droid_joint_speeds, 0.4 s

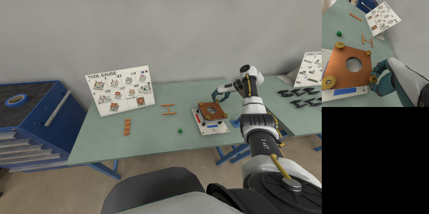R joints 47 44 52 67 -97 -74, 505 -516 975, 1 1 -100, 57 82 2, 19, tips 14 29 124, 24 63 125, 6 63 125, -10 43 56, -22 42 51. Torso joints 402. Base. Head -12 48. Camera 74 -23 1502, 65 -14 -75, -21 -98 0

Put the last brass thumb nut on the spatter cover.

[0.00, -0.01, -0.05, -0.02, 0.03, -0.05, 0.95, 0.004, 0.001, 0.000, 0.000, 0.000, 0.000, 0.000, 0.000, 0.000, 0.000, 0.000, 0.000, 0.000, 0.000, 0.000, 0.000, 0.000, 0.000, 0.000, 0.00, 0.00]
